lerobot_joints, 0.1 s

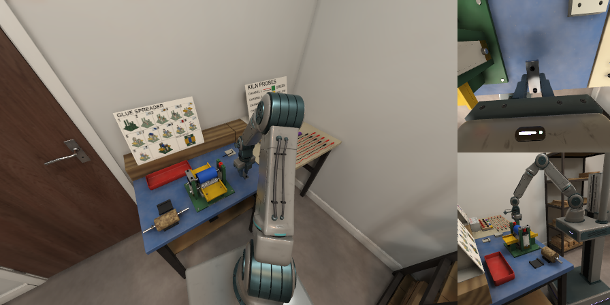R joints 28 35 12 111 -13 35 -20, 515 -150 878, 1 -1 -100, 21 -98 1, 24. Torso joints 524. Base. Camera 3 121 1543, 71 -25 -66, -33 -94 0
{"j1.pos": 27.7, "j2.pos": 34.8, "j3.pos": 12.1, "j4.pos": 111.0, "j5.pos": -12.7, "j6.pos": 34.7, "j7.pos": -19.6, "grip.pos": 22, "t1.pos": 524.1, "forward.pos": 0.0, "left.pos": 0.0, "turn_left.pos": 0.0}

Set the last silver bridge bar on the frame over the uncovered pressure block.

{"j1.pos": 26.7, "j2.pos": 28.7, "j3.pos": 14.0, "j4.pos": 109.6, "j5.pos": -10.3, "j6.pos": 42.4, "j7.pos": -19.1, "grip.pos": 0, "t1.pos": 524.2, "forward.pos": 0.0, "left.pos": 0.1, "turn_left.pos": 0.0}
